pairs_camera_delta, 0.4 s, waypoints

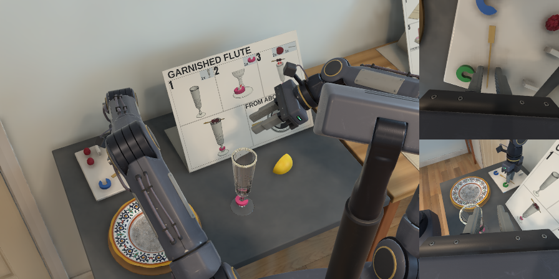R 113 -40 1261, -81 45 38, -7 -72 69, 31. L -222 58 1509, 2 69 72, -70 -51 50, 22. Base. Camera 1150, -2 -69 -72

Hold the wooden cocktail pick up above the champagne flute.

R: position x=+0 y=+0 z=+0 | L: position x=+1 y=+0 z=+1 grip=-5 | base forward=+0 left=+0 turn_left=+0.0
